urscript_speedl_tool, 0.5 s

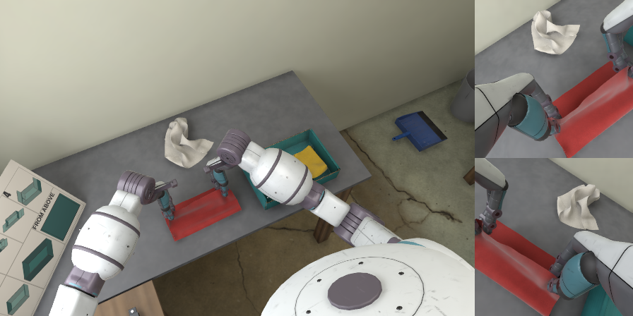R -94 1203 599, 12 89 -44, -50 44 75, 0, tips 20 48 153, 30 63 155, 6 62 155. L -270 1203 516, 26 89 -37, 26 -43 -86, 0, tips 20 -49 154, 30 -65 156, 6 -63 153. Base. Camera 2007, -3 85 52, 100 4 0

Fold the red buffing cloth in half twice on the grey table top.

speedl(in_tool([-0.009, 0.061, 0.017, 0.29, -0.01, 0.04]), a=5) # right
rq_move(255) # right
set_thumb([0.000, 0.000, 0.000]) # right
set_index([0.000, 0.000, 0.000]) # right
set_middle([0.000, 0.000, 0.000]) # right
speedl(in_tool([-0.008, -0.061, 0.018, -0.28, 0.00, -0.04]), a=5) # left
rq_move(255) # left
set_thumb([0.000, 0.000, 0.000]) # left
set_index([0.000, 0.000, 0.000]) # left
set_middle([0.000, 0.000, 0.000]) # left
set_base([0.000, 0.000, 0.000])
